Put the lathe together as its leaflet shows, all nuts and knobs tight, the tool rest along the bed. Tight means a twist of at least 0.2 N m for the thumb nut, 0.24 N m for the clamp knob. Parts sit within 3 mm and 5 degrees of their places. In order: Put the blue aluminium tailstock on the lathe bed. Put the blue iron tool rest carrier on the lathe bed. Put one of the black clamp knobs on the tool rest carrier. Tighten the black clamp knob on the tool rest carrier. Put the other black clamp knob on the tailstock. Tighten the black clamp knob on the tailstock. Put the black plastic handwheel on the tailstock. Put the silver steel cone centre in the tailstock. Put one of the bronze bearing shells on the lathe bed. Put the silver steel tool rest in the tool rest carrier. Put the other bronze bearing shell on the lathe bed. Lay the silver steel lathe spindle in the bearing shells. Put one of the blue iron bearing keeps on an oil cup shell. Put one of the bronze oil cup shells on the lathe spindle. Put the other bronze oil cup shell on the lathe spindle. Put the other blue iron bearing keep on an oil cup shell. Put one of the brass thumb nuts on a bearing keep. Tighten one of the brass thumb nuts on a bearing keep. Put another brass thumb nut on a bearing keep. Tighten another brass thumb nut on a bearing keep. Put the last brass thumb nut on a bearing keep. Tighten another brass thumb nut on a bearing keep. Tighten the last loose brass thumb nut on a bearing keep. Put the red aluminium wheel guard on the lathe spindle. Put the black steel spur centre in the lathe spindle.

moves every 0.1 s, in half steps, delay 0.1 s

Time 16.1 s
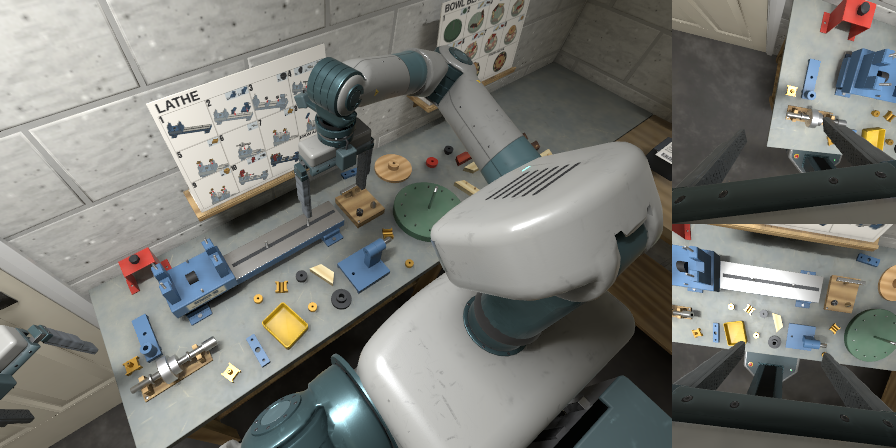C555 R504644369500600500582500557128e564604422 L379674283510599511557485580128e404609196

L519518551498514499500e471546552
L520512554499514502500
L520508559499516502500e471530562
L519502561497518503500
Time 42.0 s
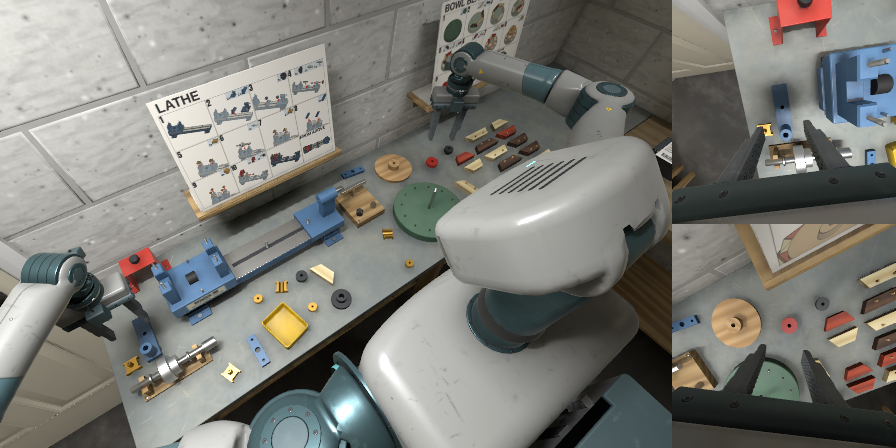C555 R593692475499600499600501503059e649617412 L385701317500600500582500558065e391625232

R582556586503482500500 L503532497
R578562581503484500500 L503532497
R562570566501488498500 L503528497
R542576549501492498500 L501526498
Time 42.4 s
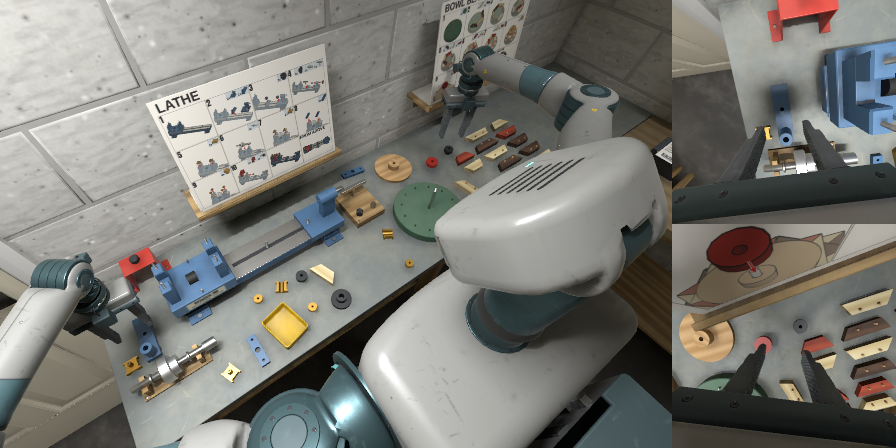C555 R606702490499600499599501513059e644620414 L385706317500600500582500558062e392627232

R521568531 L501520498
R510554516 L501516498500500500503
R502532507
L500502497500500500495
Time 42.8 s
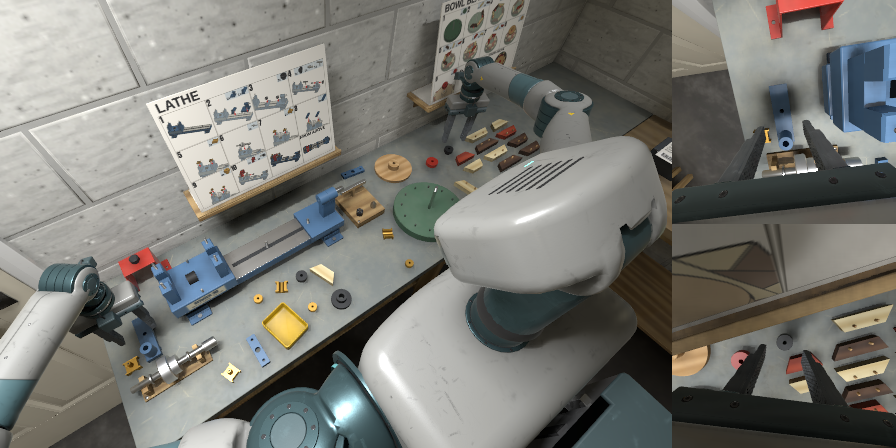C555 R612713497499600499599501517059e636626418 L385710317500600500582500558065e392628233

hold
hold
hold
hold
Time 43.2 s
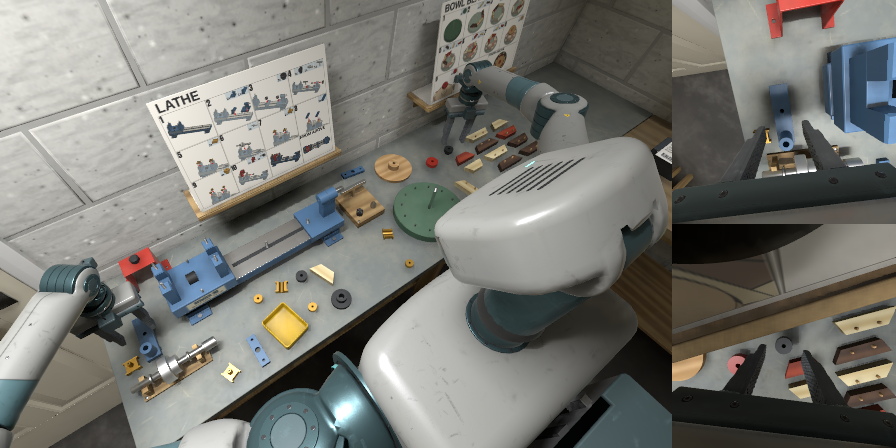C555 R612715497499600499599501517059e635627418 L385711317500600500582500558060e392629233

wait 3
R498496496 L497498497
R497496495
hold
L500500497
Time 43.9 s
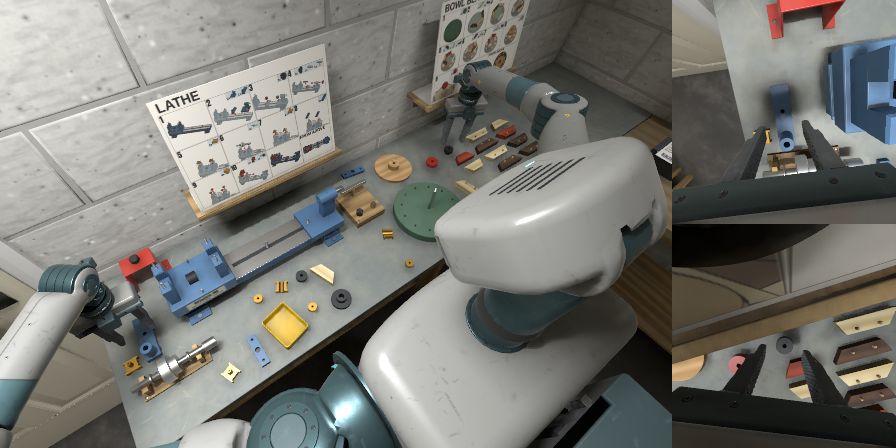C555 R612715497499600500599501517059e635627418 L385711317500600500582500558060e392629233

hold
hold
L501500498500500500503
L501504498
L500510500501500498496
